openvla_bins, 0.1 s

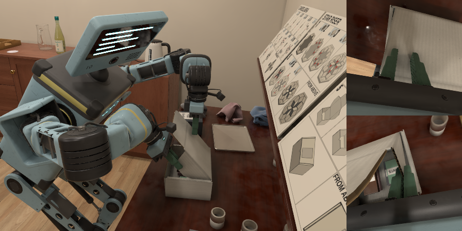R 18 164 917, 62 73 27, -17 47 -87, 2. L 81 52 1028, -3 90 43, -11 43 -90, 24. Base. Camera 669, 4 -90 -43

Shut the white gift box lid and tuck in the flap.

128 128 128 128 127 128 0 128 128 128 128 128 128 56 128 128 128
